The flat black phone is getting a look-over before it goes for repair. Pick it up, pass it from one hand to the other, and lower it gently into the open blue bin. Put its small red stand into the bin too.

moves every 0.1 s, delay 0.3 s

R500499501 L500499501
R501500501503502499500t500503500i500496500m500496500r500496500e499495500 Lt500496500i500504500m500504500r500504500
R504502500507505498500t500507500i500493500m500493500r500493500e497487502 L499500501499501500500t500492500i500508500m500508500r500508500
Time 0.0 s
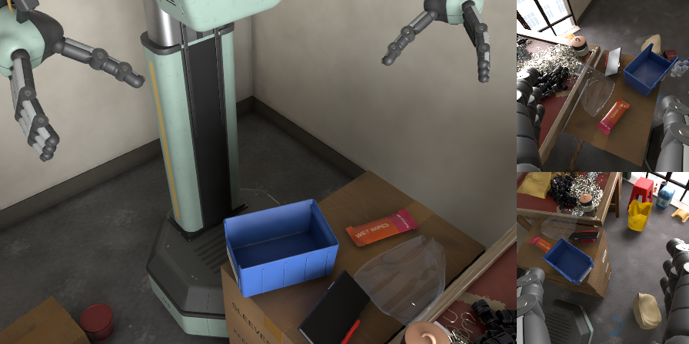C542 R442581372568562462446507416126t500425645i523574647m500574647r477574647e350575444 L565593422466558426415516551126t500576645i523426647m500426647r477426647e608584537

R507504498512510496500t500510500i500491500m500491500r500491500e498485495 L498500501499502499500t500490500i500510500m500510500r500510500
R510506497517514494500t500510500i500490500m500490500r500490500 L498500500499502499500t500490500i500510500m500510500r500510500
R514508495522518492500t500509500i500490500m500490500r500490500 L498501499499502499500t500491500i500510500m500510500r500510500
R516511494527521491500t500507499i500489499m500489499r500489499 L498502499499502499500t500492500i500510500m500510500r500510500
R518512493531524490500t500506499i500489499m500489499r500489499 L498501500499502499500t500494500i500511500m500511500r500511500
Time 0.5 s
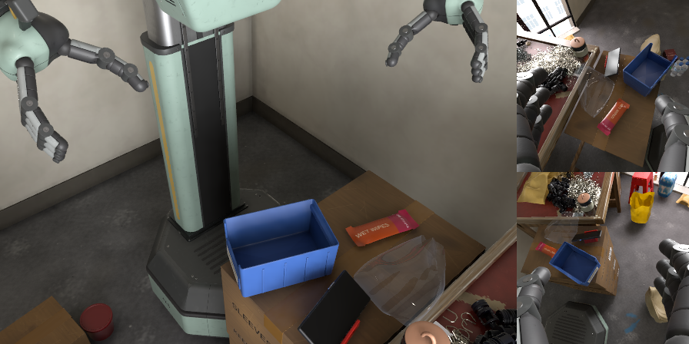C542 R445582371567565464436524427111t500434646i523563647m500563647r477563647e349569442 L565593421465558426417517552110t500565645i523437647m500437647r477437647e608584537

R520513493534527489500t500506500i500489500m500489500r500489500e508490467 L498500500499503499500t500494500i500511500m500511500r500511500
R521513494534528490500t500507499i500490500m500490500r500490500e510493467 L498501500498503499500t500493500i500511500m500511500r500511500
R522514493535529490500t500508499i500489500m500489500r500489500 L498501500498503499500t500492499i500511500m500511500r500511500
R522514494535528491500t500509500i500489500m500489500r500489500 L498501499498503498500t500491499i500512500m500512500r500512500
R522514494534528492500t500510500i500488500m500488500r500488500 L497501499498504498500t500491500i500512500m500512500r500512500
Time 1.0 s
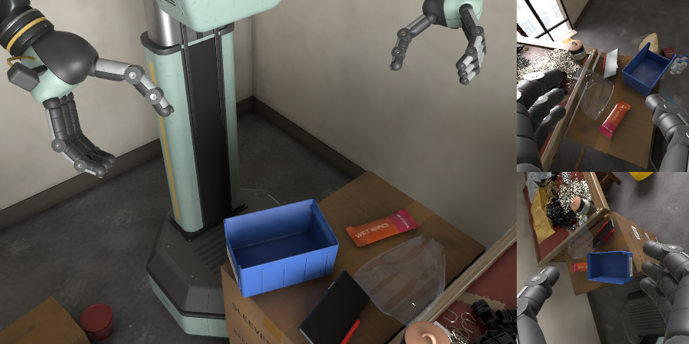C542 R456590366565571474425565488085t500444645i523547647m500547647r477547647e353564426 L564594420463557427420520556084t500556646i523453647m500453647r477453647e608585537

R522514494535529493500t500510500i500488500m500488500r500488500 L496501499498504498500t500490500i500512500m500512500r500512500
R521515495535528494500t500510500i500488500m500488500r500488500 L497501499498504498500t500490500i500505500m500505500r500505500
R521515495534528495500t500510500i500495500m500495500r500495500 L497502498497505498500t500490500i500505500m500505500r500505500
R521516495535529496500t500510500i500495500m500495500r500495500 L496503498497505498500t500490500
R521516495536529496500t500511500i500497500m500497500r500497500 L496504499497505498500t500489500
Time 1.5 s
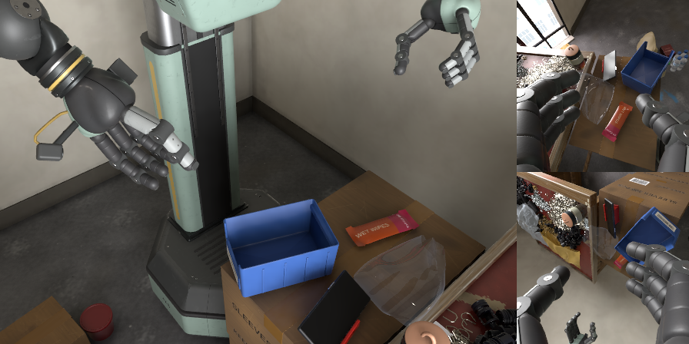C542 R468598363566575489449555567055t500457645i523530647m500530647r477530647e360559411 L562595419460556427424525561056t500543645i523469647m500469647r477469647e607586536

R521516496536528497500t500512500i500497500m500497500r500497500 L496504499497505498500t500495499i500504499m500504499r500504499
R521516496536528499500t500504499i500497499m500497499r500497499 L496504498497504497500t500486497i500508498m500508498r500508498
R521517496536528500500t500514496i500491498m500491498r500491498 L497504498496504497500t500498500i500499500m500499500r500499500
R519517496536527500500t500502500i500500501m500500501r500500501 L498504499496504497500t500499501i500497501m500497501r500497501
R519517497537527501500t500503500i500500501m500500501r500500501 L498504499497503497500t500502501i500496501m500496501r500496501
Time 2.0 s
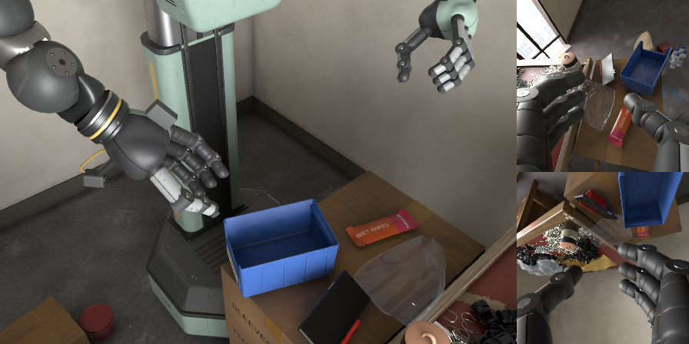C542 R480608360568574504499495600036t500471645i523524646m500524646r477524646e369558399 L560597417456554428431531566038t500531644i523475646m500475646r477475646e606589535

R519516498537527502500t500499502i500504501m500504501r500504501 L498503499497502498500
R519517498536527504500 L498503499496502498500
R518517498536526505500e518500485 L499503500496502498500
R518517498537526505500 L499503500497501498500
R518517498537526506500 L499503500497501498500
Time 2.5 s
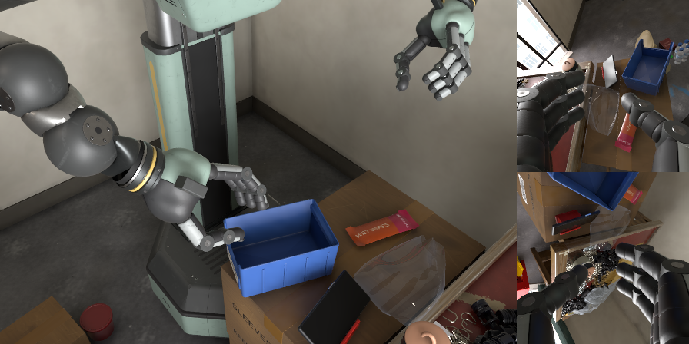C542 R490618358571568519545436563031t500475645i523523647m500523647r477523647e378559389 L559600416454551427437539567039t500529645i523472647m500472647r477472647e606591535

R518521500538525507500 L499502500497501498500
R521529502531520505500 L500502500498500499500
R525543506522515504500 L500502501498500499500
R526548509513509502500 L500502501498500499500
R523544510 L500501500498500499500
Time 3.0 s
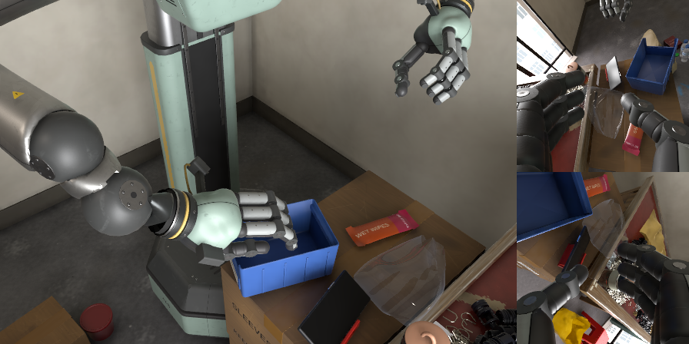C542 R501630357575559529565425487032t500475645i523524647m500524647r477524647e389562382 L559601415455549425439544566039t500529645i523472647m500472647r477472647e605592537

R518536509500501500500 L500500501498500499500
R514530508e519512493 L499500501
R510521505 L499500501499500499500
R506512503
R503507503
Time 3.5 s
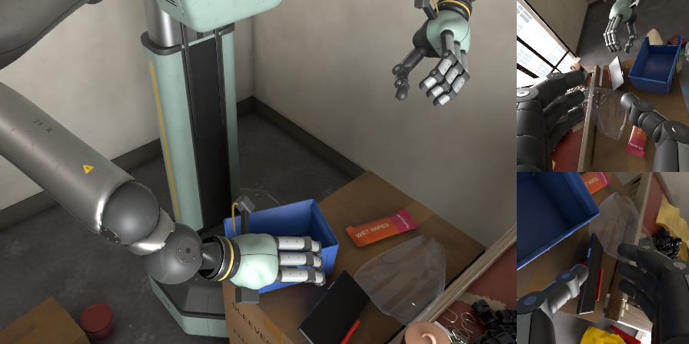C542 R512652361576558531565429473032t500475645i523524647m500524647r477524647e401571377 L559602415456547424440547565039t500529645i523472647m500472647r477472647e604594538

hold
hold
hold
L500500501
hold
R499498501
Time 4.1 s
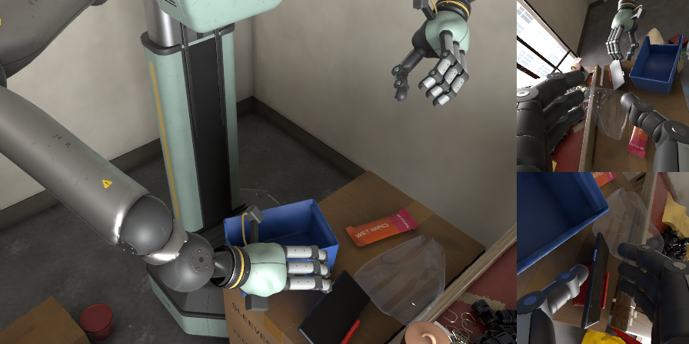C542 R514656362576558530565429473032t500475645i523524647m500524647r477524647e403573376 L559603415456547424440548564039t500529645i523472647m500472647r477472647e604594538

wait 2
R501500502
R504504503
R507510503
R511517504
R515520504
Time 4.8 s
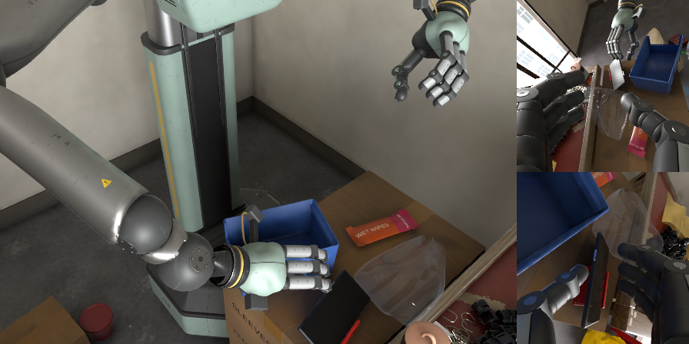C542 R515656362576558530565429473032t500475645i523524647m500524647r477524647e404574376 L559603415456547424440548564039t500529645i523472647m500472647r477472647e604594538

R517519506
R517515505
R517512504
R516508503
R513505502
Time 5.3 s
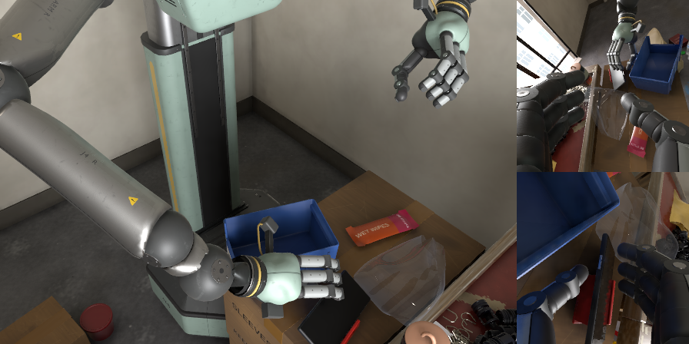C542 R522666364576558530565429473032t500475645i523524647m500524647r477524647e412580374 L559603415456547424440548564039t500529645i523472647m500472647r477472647e604594538

R509503502
R504501501
hold
hold
Rt500502500i500498500m500498500r500498500
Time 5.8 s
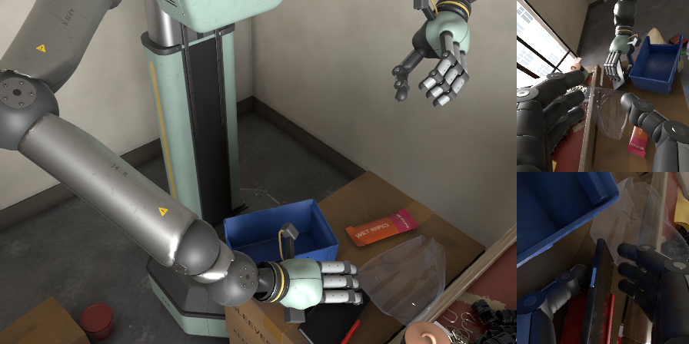C542 R529670365576558530565429473032t500475645i523524647m500524647r477524647e418583374 L559603415456547424440548564039t500529645i523472647m500472647r477472647e604594538

Rt500506500i500495500m500495500r500495500
Ri500495500m500495500r500495500 L500499501
Rt500506500i500495500m500495500r500495500
Rt500506500i500495500m500495500r500495500
Rt500506500i500495500m500495500r500495500
Rt500506500i500495500m500495500r500495500
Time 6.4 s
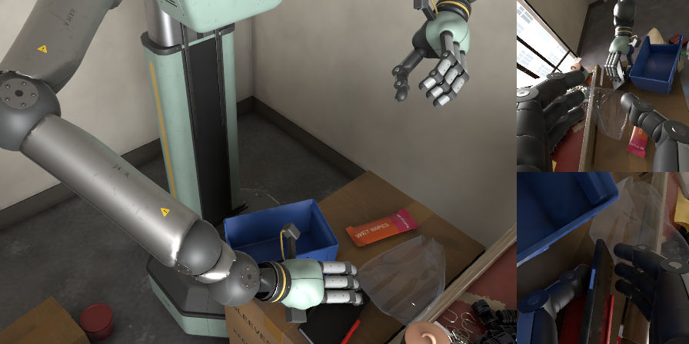C542 R529670365576558530565429473020t500481645i523519647m500519647r477519647e418583374 L559603415456547424440548564039t500529645i523472647m500472647r477472647e604594538

Rt500506500i500495500m500495500r500495500
Rt500500499i500495500m500495500r500495500
Rt500499499i500495500m500495500r500495500
Ri500495500m500495500r500495500
Ri500494500m500494500r500495500
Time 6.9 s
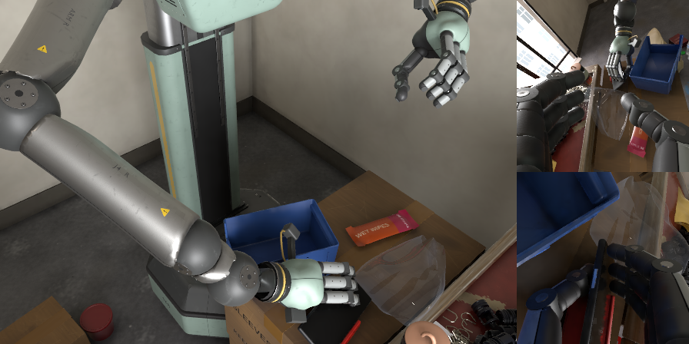C542 R529670365576558530565429473008t500486645i523512647m500512647r477512647e418583374 L559603415456547424440548564039t500529645i523472647m500472647r477472647e604594538

Rt500501500i500499500m500499500r500499500
Rt500513495i500495497m500495497r500495497
Rt500525488i500489494m500489494r500489494
Rt500531482i500484492m500484492r500484492
hold
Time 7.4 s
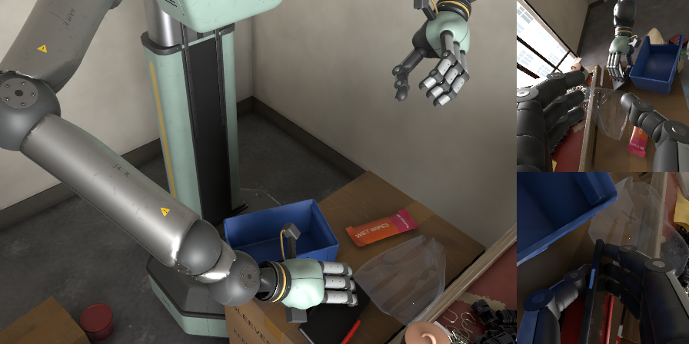C542 R529670365576558530565429473005t500485645i523508646m500508647r477508646e418583374 L559603415456547424440548564039t500529645i523472647m500472647r477472647e604594538

Rm500484492r500484492
Rr500483492
Ri500484492
R498496500
R497491500
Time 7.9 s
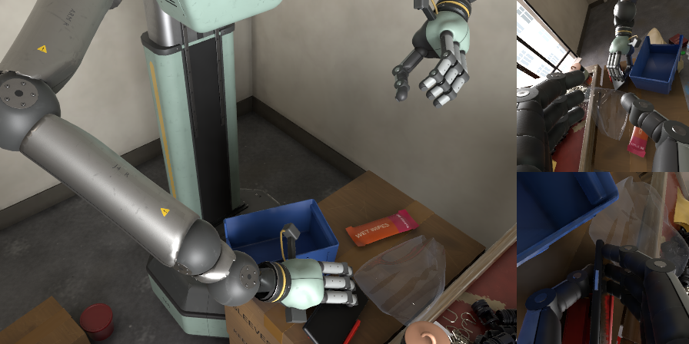C542 R529670365576557530565428473002t500488644i523508646m500508646r477508646e418583374 L559603415456547424440548564039t500529645i523472647m500472647r477472647e604594538

R497484499
R496478499
R495473499e492484498
R496468499
R497469499t500526485m500483492
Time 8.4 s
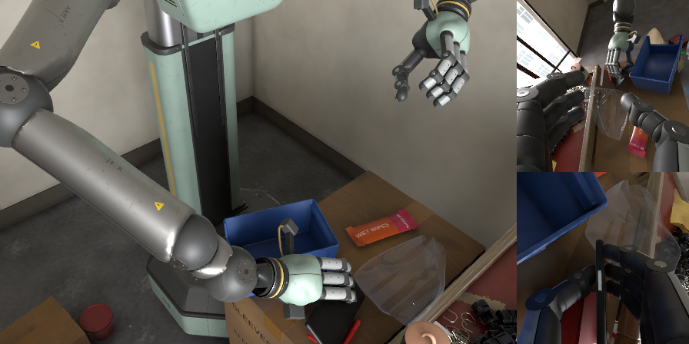C542 R528664364576558530565429473002t500488643i523508646m500508646r477508646e415580374 L559603415456547424440548564039t500529645i523472647m500472647r477472647e604594538

R497475500
R498482500
R499487500
R499491500
hold
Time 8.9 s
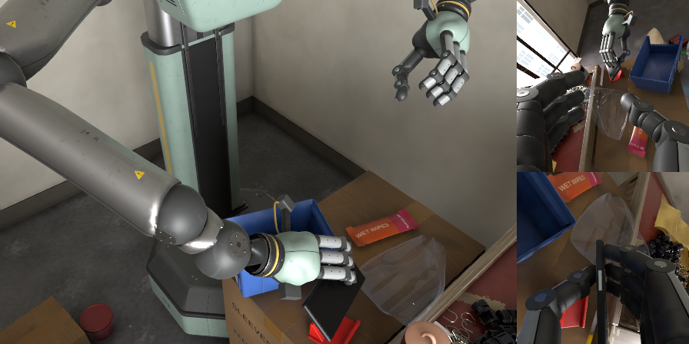C542 R526651363576558530565429473002t500488643i523508646m500508646r477508646e410573374 L559603415456547424440548564039t500529645i523472647m500472647r477472647e604594538

hold
R500498502
R500492504
R500485506499499500500
R501478509495497498500
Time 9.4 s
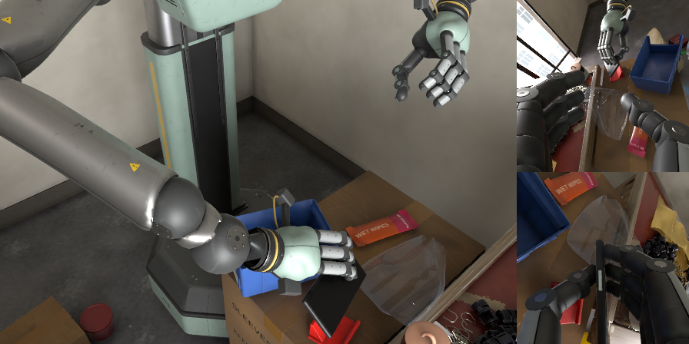C542 R526648363576557530565429473002t500488643i523508646m500508646r477508646e409572374 L559603415456547424440548564039t500529645i523472647m500472647r477472647e604594538

R503476510491494496500
R506481511484489494500
R508488511478484491500
R509492512475481489500e506493497
R509492511474481489500
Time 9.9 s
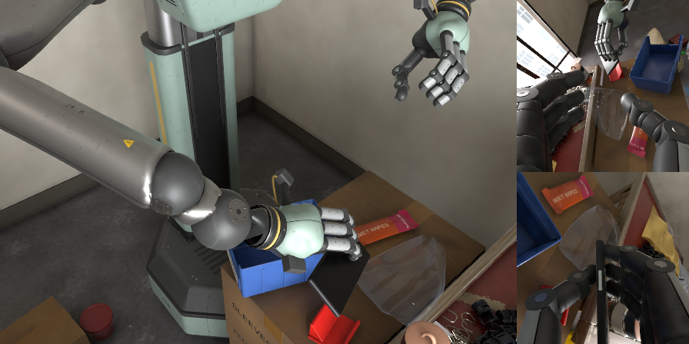C542 R528639367576557530562423489002t500488643i523508646m500508646r477508646e406569374 L559602415456547424440548564039t500529645i523472647m500472647r477472647e604594538

R509491511474482489500
R508492512474482489500
R508492512474482489500
R509491511473482489500
R509492511473482489500
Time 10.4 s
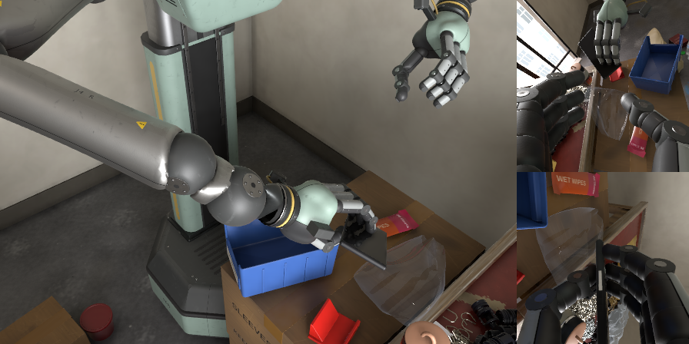C542 R533635373578556529539421547002t500488643i523508646m500508646r477507646e408566373 L559603415456547424440548564039t500529645i523472647m500472647r477472647e604594538

R508492512473482489500
R508492512473482489500e508493497
R508491512473482489500
R508491511473482489500
R508492512473482489500
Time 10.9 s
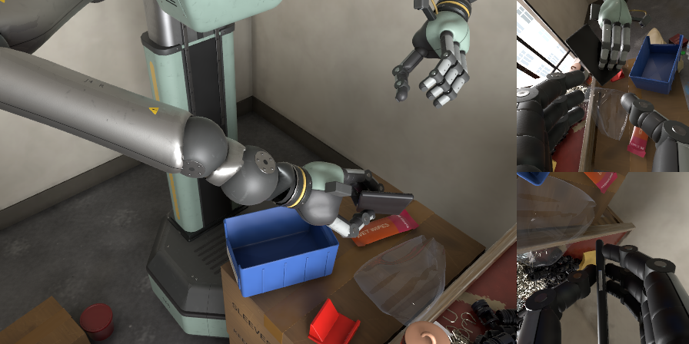C542 R538631379579554528501452588002t500488643i523508646m500508646r477508646e411563372 L559602415456547424440548564039t500529645i523472647m500472647r477472647e604594538

R509491512473482489500t500525486i500483492m500482491r500482491
R508491512473483489500
R507492512474484490500
R506493510476485491500e509493497
R506493509480487492500
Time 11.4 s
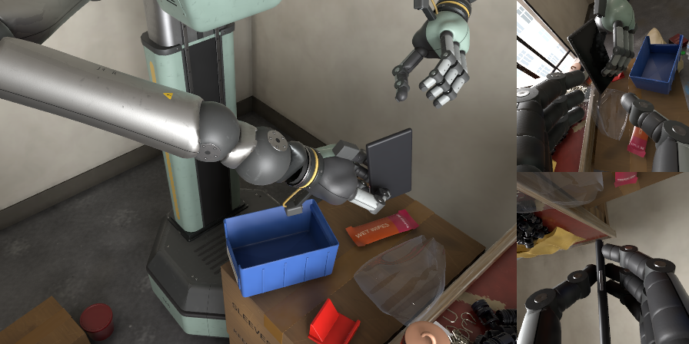C542 R543627385581552528465504594002t500488643i523508646m500508646r477507646e414561371 L559603415456547424440548564039t500529645i523472647m500472647r477472647e604594538

R505495507484490493500
R503496505489493495500
R501497504493496497500
R500498502497498499500
R499499501499499500500
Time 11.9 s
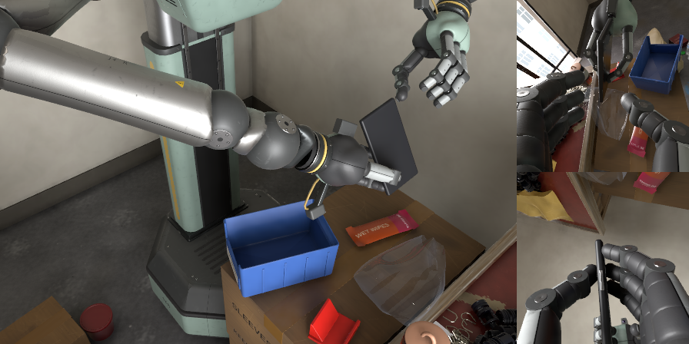C542 R546624389582551528449540576002t500488643i523508646m500508646r477508646e416559371 L559603415456547424440548564039t500529645i523472647m500472647r477472647e604594538

hold
hold
R499498501 L494502496499501498500
L489505490498501497500
L484508484498501497500
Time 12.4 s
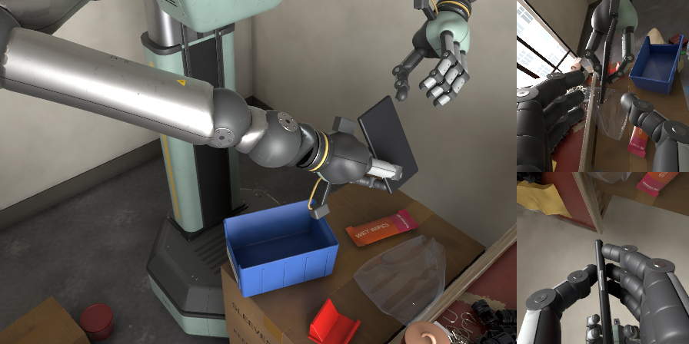C542 R546624389582551528448543574002t500488643i523508646m500508646r477508646e417559371 L559603415456547424440548564039t500529645i523472647m500472647r477472647e604594538

L481510480498502496500
L482511479
L486511481
L490508487
Rt500524487i500483491m500482490r500482490 L494505492
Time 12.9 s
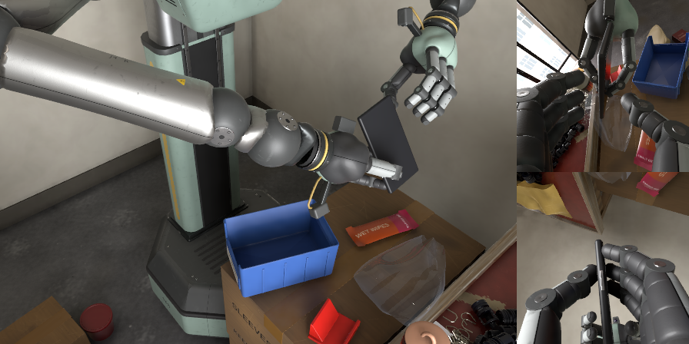C542 R546624389582551528448543574002t500488643i523508646m500508646r477508646e417559371 L551607405456547424445553564039t500529645i523472647m500472647r477472647e602599528

hold
L499500500
hold
R500499501
hold
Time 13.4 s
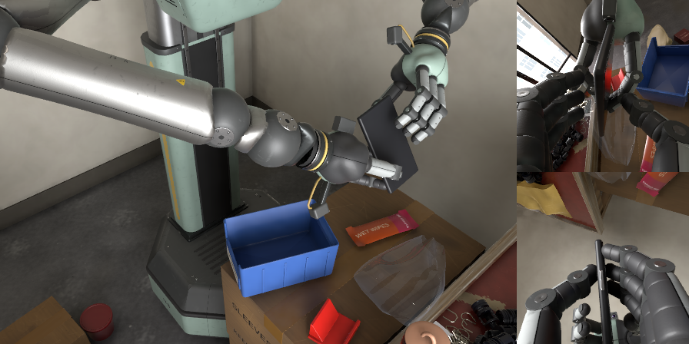C542 R546624389582551528448543574002t500488643i523508646m500508646r477507646e417558371 L548610401456547423445553564039t500529645i523472647m500472647r477472647e600601523

hold
L500499502
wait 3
Lt500496500i500504500m500504500r500504500
Lt500495500i500505500m500505500r500505500
Lt500495500i500505500m500505500r500505500
Lt500495500i500505500m500505500r500505500
Lt500495500i500505500m500505500r500505500
Lt500495500i500505500m500505500r500505500
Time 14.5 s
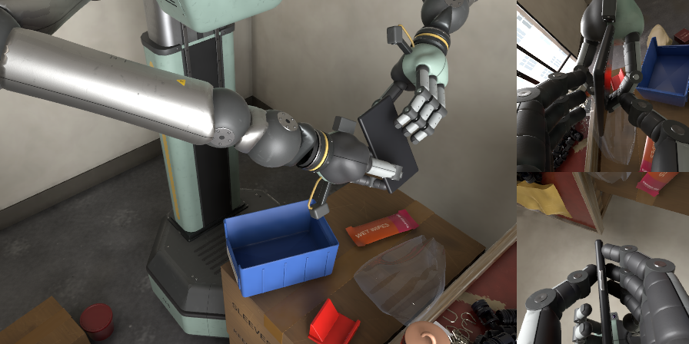C542 R546624389582551528448543574002t500488643i523508646m500508646r477507646e417559371 L548610401456547423445553564032t500526645i523476647m500476647r477476647e600601523

Lt500495500i500505500m500505500r500505500
Lt500495500i500505500m500505500r500505500
Lt500495500i500505500m500505500r500505500
Lt500495500i500506500m500506500r500506500
Rt500524488i500482491r500481490 Lt500495500i500506500m500506500r500506500
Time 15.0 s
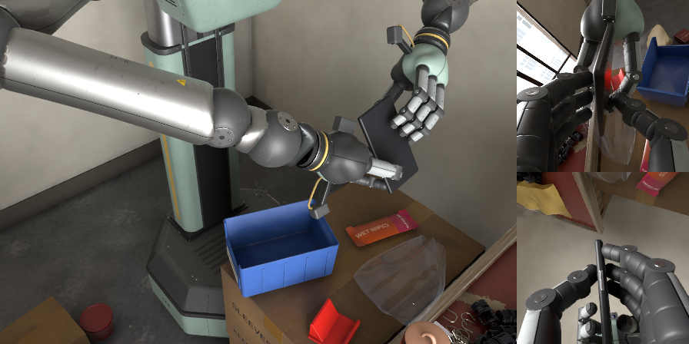C542 R546624389582551528448543574002t500488643i523508646m500508646r477507646e417559371 L548610401456547423445553564017t500519645i523484647m500484647r477484647e600601523

Lt500495500i500506500m500506500r500506500
Lt500495500i500506500m500506500r500506500
L499499502t500499499i500501499m500501499r500502499
Lt500488495i500506497m500506497r500507497
Lt500477487i500512494m500512494r500512494
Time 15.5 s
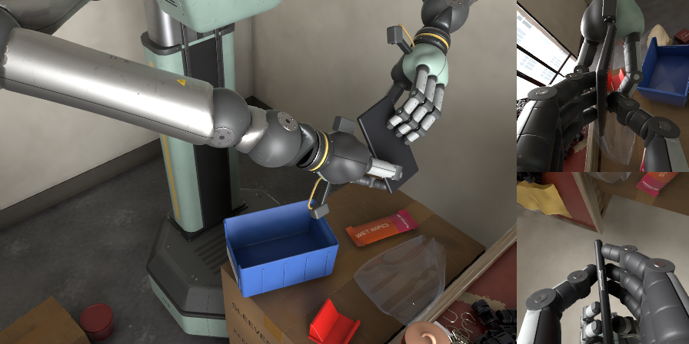C542 R546624389582551528448543574002t500488643i523507646m500508646r477508646e417559371 L548610401456547423445553564005t500513645i523490648m500490648r477490648e600601523

Lt500470481i500517491m500517491r500517491
Li500517492m500517492
Lt500472483m500517492r500518492
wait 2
Rt500512495i500491496m500490495r500490495
Rt500499500i500499500m500499500r500499500
Ri500501500m500501500r500501500
hold
Rt500500499i500501499m500500499r500500499
Rt500499500m500501499r500500499
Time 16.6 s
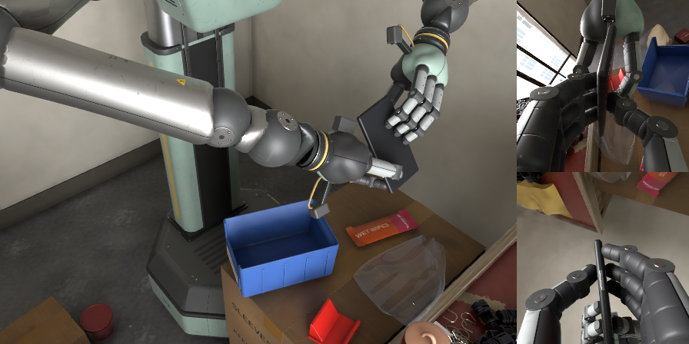C542 R546624389582551528448543574006t500486644i523509647m500510647r477510647e417559371 L548610401457547423445553564001t500511644i523492646m500491646r477491647e600601523

Rt500495500i500505499m500505499r500504499
Rt500488501i500512500m500512500r500512500
Rt500486501i500515500m500514500r500515500
Rt500486501i500514500m500513500r500514500
Rt500487500i500512500m500512500r500511500
Rt500487500i500511500m500511500r500511500
Rt500487500i500511500m500511500r500511500
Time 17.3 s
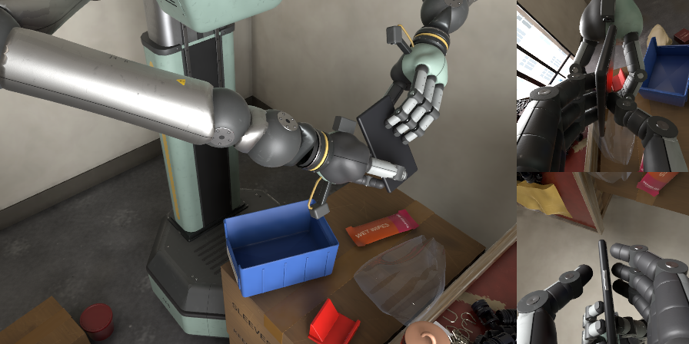C542 R546624389582551528448543574029t500475644i523522646m500522646r477522647e417559371 L548610401456547423445553564001t500511644i523491646m500491646r477491647e600601523

Rt500487500i500512500m500512500r500512500
Rt500487500i500512500m500512500r500512500
Rt500487500i500512500m500512500r500512500
Rt500488500i500512500m500512500r500511500
Rt500488500i500512500m500512500r500511500
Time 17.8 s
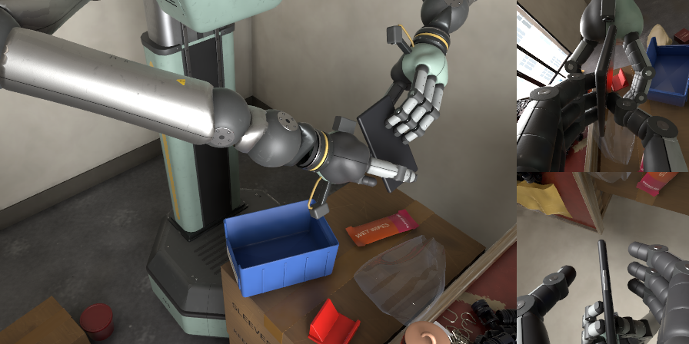C542 R546624389582551528448543574064t500457645i523539646m500539646r477539647e417559371 L548610401456547424445553564001t500511644i523491646m500491646r477491647e600601523

Rt500489500i500510500m500510500r500510500
Rt500493500
Rt500497500
Rt500501500
Rt500501500
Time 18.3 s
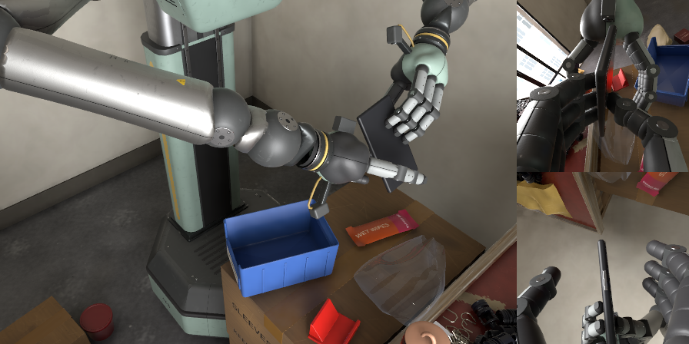C542 R546624389582551528448543574097t500441645i523556646m500556647r477556647e417559371 L548610401456547423445553564001t500511644i523491646m500491646r477491647e600601523

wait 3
R496499499 Lr500518491
R490497496
R483494493
R476492489
R469493484501502501500
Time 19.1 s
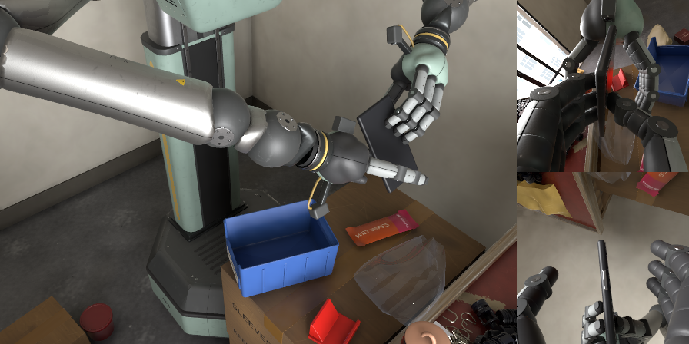C542 R545624389582551528448543574099t500441645i523557646m500557647r477557647e415558371 L548610401456547423445553564001t500511644i523491646m500491646r477491647e600601523

R463493480504505502500e467494512
R461496475510512506500 L499499500499501498500
R464503472517522511500 L497501500498504495500
R466508471522529514500 L494502499496508492500
R467509471523532515500 L491504498494511490500
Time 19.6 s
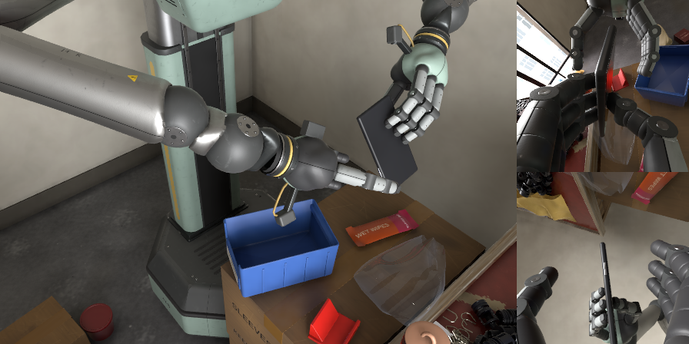C542 R529621380582551525452538579099t500441645i523557646m500557647r477558647e398556377 L548610401456547424445554564001t500511644i523491646m500491646r477492647e600601523

R468508472522533513500 L489505498493514486500
R467508472521534511500 L487506497491518483500
R467507472520534510500 L485507496490520482500
R466508472521535509500 L484508496489521480500
R469507474518533507500 L484508497489521480500
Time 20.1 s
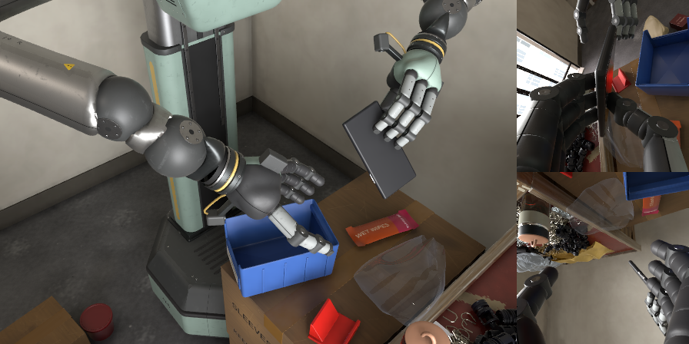C542 R511625363576565504501494600099t500441645i523557646m500557647r477558647e386557384 L544613400451549428471569567001t500511644i523491646m500491646r477492647e600600518

R471507477516531505500 L484508497488522480500
R476505481513527504500 L485507497488522481500
R480503485510522503500 L485508497488522481500
R485502489507516503500 L486508497488522481500e500485479
R490501493505511502500 L486508498488522481500e499485479
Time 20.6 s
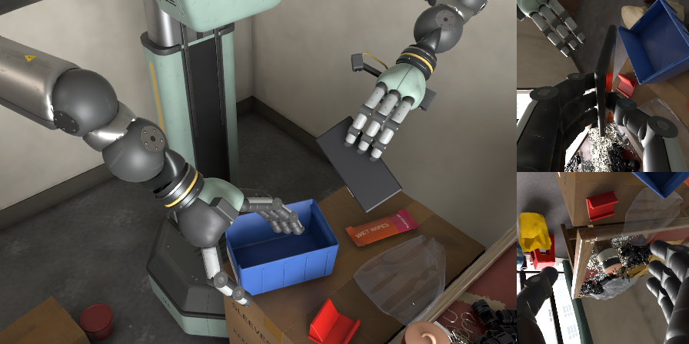C542 R493630348563576485559465573099t500441645i523557646m500557647r477558647e380558388 L534618397444555438524582551001t500511644i523491646m500491646r477492647e599596508

R495500497503506501500 L486507498488522481500
L485507498488523482500
L486508498489523482500
L487508498489522482500
L487508498488523482500
